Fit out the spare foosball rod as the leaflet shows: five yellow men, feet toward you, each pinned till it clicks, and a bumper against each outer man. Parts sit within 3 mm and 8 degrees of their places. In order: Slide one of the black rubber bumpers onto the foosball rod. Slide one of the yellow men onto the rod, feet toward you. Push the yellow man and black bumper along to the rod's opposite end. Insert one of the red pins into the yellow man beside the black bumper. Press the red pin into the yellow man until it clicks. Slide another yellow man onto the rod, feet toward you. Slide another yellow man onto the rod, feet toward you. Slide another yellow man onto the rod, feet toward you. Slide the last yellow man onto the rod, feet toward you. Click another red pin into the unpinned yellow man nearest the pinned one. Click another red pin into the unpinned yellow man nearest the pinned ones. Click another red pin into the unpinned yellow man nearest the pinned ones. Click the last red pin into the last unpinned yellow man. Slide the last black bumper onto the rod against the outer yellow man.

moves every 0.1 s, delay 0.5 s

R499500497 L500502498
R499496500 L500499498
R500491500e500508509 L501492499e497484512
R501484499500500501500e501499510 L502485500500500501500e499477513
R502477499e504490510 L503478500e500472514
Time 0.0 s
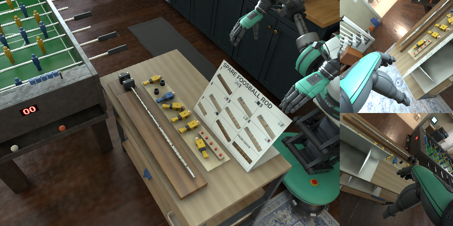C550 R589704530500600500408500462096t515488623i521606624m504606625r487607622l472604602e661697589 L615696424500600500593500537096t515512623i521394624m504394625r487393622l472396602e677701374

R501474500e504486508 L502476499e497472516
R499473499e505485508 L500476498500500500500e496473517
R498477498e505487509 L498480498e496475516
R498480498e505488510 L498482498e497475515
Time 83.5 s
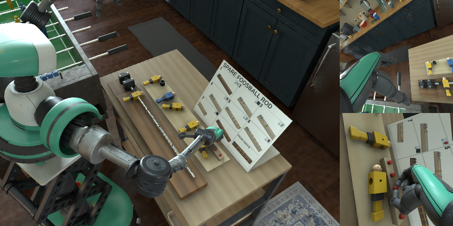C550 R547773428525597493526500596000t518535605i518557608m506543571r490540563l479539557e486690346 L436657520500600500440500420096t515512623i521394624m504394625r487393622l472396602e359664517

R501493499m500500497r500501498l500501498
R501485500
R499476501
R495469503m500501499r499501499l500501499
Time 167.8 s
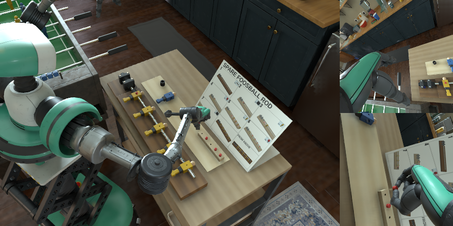C550 R529756448526596494526499597000t518535605i519557608m506544563r490541557l478541551e487691349 L436657520500600500440500420096t515512623i521394624m504394625r487393622l472396602e359664517

R445499527501500500500
R445500526
R452500523
R462502520
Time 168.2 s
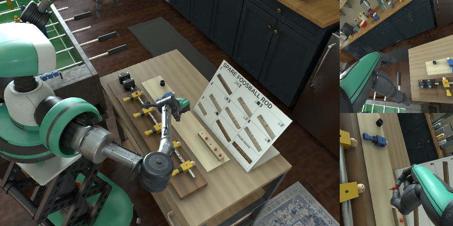C550 R505756458526597495526498597001t518535605i519556608m506545562r490543556l478542550e489697355 L436657520500600500440500420096t515512623i521394624m504394625r487393622l472396602e359664517

R476505513
R488508506
R496506502501500500500
Re501498501
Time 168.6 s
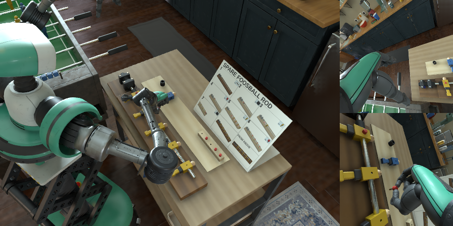C550 R481756470526597496526497596001t518535605i519556608m506545562r490543556l478542550e491708369 L436657520500600500440500420096t515512623i521394624m504394625r487393622l472396602e359664517

hold
hold
hold
R501501500
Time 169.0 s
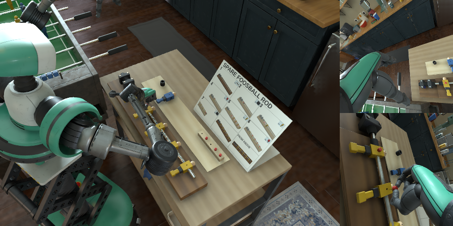C550 R472758475526597496526497596001t518535605i519556608m506545562r490543556l478542550e491714375 L436657520500600500440500420096t515512623i521394624m504394625r487393622l472396602e359664517

R502502500499500500500
R502503500
R502504500
R501505500
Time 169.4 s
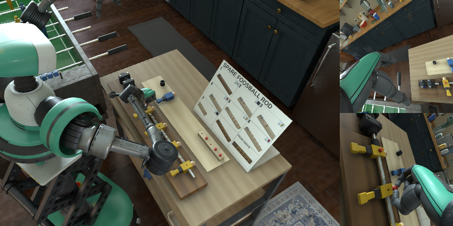C550 R473759475526597497526496596001t518535605i519556608m506545562r490543556l478542550e491713375 L436657520500600500440500420096t515512623i521394624m504394625r487393622l472396602e359664517

R500504500
hold
R499502500
R500503501
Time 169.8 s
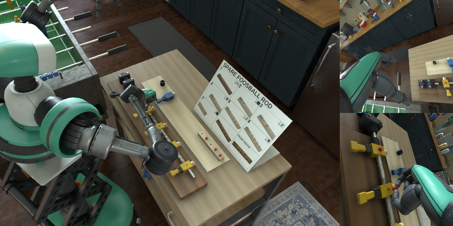C550 R473760475526597496526497596001t518535605i519556608m506545562r490543556l478542550e491713375 L436657520500600500440500420096t515512623i521394624m504394625r487393622l472396602e359664517

R500503501
R500502501
hold
hold
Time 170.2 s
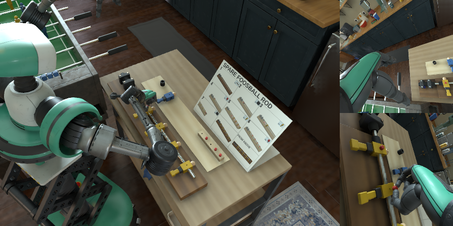C550 R473761475526597496526497596001t518535605i519556608m506545562r490543556l478542550e491714375 L436657520500600500440500420096t515512623i521394624m504394625r487393622l472396602e359664517

R500502500
R500504500
R500506500
R500508500
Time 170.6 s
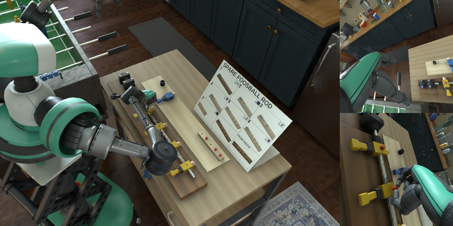C550 R473762475526597496526497596001t517535605i519556607m506545562r490543556l478542550e491714376 L436657519500600500440500420096t515512623i521394624m504394625r487393622l472396602e359664517

R500508500
R500508500
R500509500
R500510500
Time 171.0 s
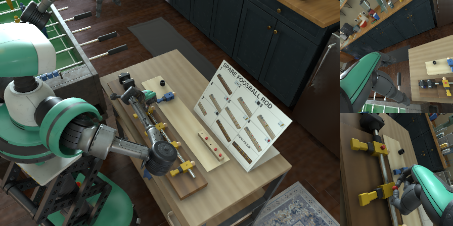C550 R473763475526597496526497596001t517535605i519556607m506545562r490543556l478542550e491714376 L436657519500600500440500420096t515512623i521394624m504394625r487393622l472396602e359664517

R500510500
hold
hold
hold
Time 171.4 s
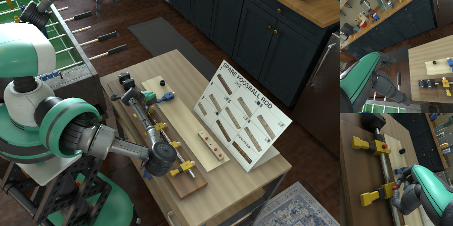C550 R473765475526596496526497596001t516535605i519556607m506545562r490543556l478542550e490715376 L436656519500600500440500420096t515512623i521394624m504394625r487393622l472396602e359664517

R501501501500500500500
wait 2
R500501501
R500500500
hold
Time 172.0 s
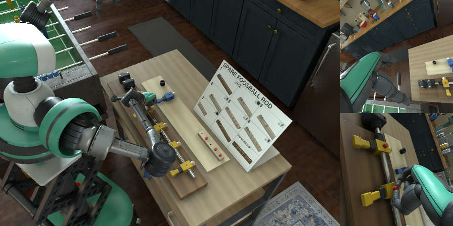C550 R473765475526597497526496596001t516535605i519556607m506545562r490543556l478542550e490715375 L436657519500600500440500420096t515512623i521394624m504394625r487393622l472396602e359664517

hold
hold
hold
R500502500t502505498i501495497
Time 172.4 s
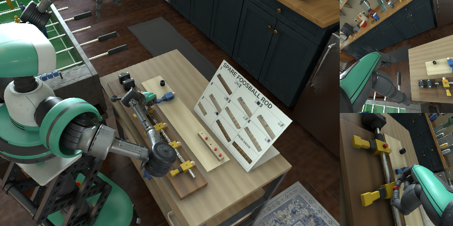C550 R473765475526597497526496597001t517535605i519556607m506545562r490543556l478542550e490715375 L436657519500600500440500420096t515512623i521394624m504394625r487393622l472396602e359664517

R500506500499500501500t500499500i500499500
R500508500i500501500
Rt500498500i500502500
Rt500497501i499503501
Rt500496501i499504501
Rt501492503i499510503m500499504r500499504l500498503
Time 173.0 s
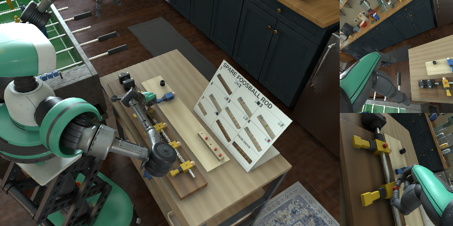C550 R473765475526597497526496596001t517535605i519556607m506545562r490543556l478542550e490715375 L436657519500600500440500420096t515512623i521394624m504394625r487393622l472396602e359664517

Rt501491503i498512503m500498507l500499503
Rt502491504i498512504m500499508r500498507l501498506
Rt502492503i498509503m500500507l501499503
Rt502496503i499504503m500500505r500499506l501499505
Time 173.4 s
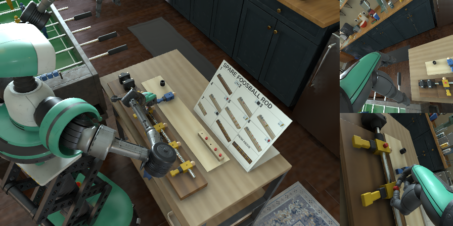C550 R473766475525597497526496596004t516533604i519557605m506545562r490543556l478542550e490715375 L436657519500600500440500420096t515512623i521394624m504394625r487393622l472396602e359664517

Rt501500501i500499501r500500503
R501503498t502505500i501494499m500500498r500500499l500500501
R501496498t502509498i502490497m500500497r500500497l500500497
R504486497t502509498i502490497m500500497
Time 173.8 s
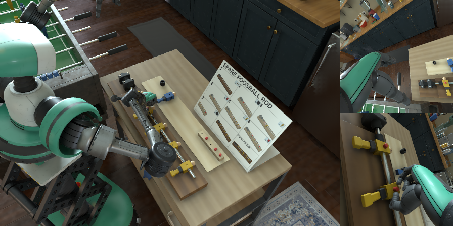C550 R473766476525597497526496597012t516528605i518566606m506544570r490541562l478540555e490715375 L435657520500600500440500420096t515512623i521394624m504394625r487393622l472396602e359664517

R508477494t500497502i499504502m500500502r500500502l500500502
R519480488m500500502r500500502l500500503
R535490480499500500500m500500502r500500502l500500502
R547497474m500500502r500500501l500500501
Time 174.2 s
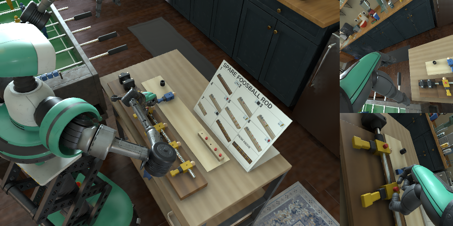C550 R473765475525597496526497597010t517529605i518564606m506544572r490541564l479539558e490715375 L436657520500600500440500420096t515512623i521394624m504394625r487393622l472396602e359664517

R550500471t500499500
R551500470
R554498470499500500500
R554498470
